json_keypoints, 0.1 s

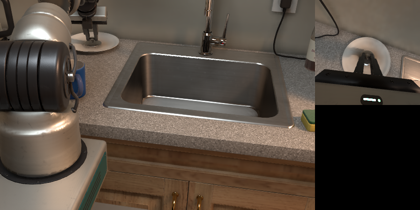R 863 175 210, 61 12 -79, 20 -98 0, 19. Camera -523 -283 766, 85 12 -50, 16 -99 3
{"arm": {"points": [790.5, 160.6, 304.6, 859.3, 194.4, 210.3, 867.1, 156.3, 210.3]}}

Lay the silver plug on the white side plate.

{"arm": {"points": [790.5, 160.6, 297.6, 861.2, 185.1, 203.3, 865.2, 165.5, 203.3]}}
